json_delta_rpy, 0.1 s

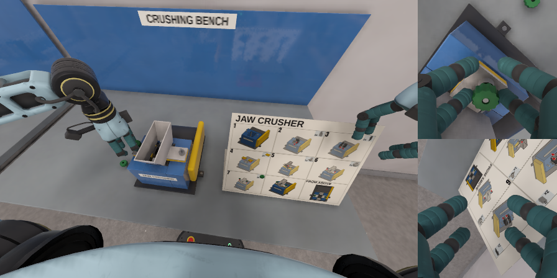R 331 -332 314, 0 -1 -100, 87 49 0, 36, tips 19 -26 131, 19 26 131, -19 26 131, -19 -26 131. L 353 281 183, 1 0 -100, 78 62 1, 16, tips 19 17 130, 19 -15 130, -19 -22 130, -19 18 130. Camera 126 6 549, 60 5 -79, 9 -100 0

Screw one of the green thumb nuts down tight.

{"left": {"grip": 0.00, "thumb": {"thumb_x": 0.0, "thumb_y": -4.7, "thumb_z": -3.5}, "index": {"index_x": 0.0, "index_y": 6.9, "index_z": -6.0}, "middle": {"middle_x": 0.0, "middle_y": 7.5, "middle_z": -6.9}, "ring": {"ring_x": 0.0, "ring_y": -7.4, "ring_z": -7.4}}}
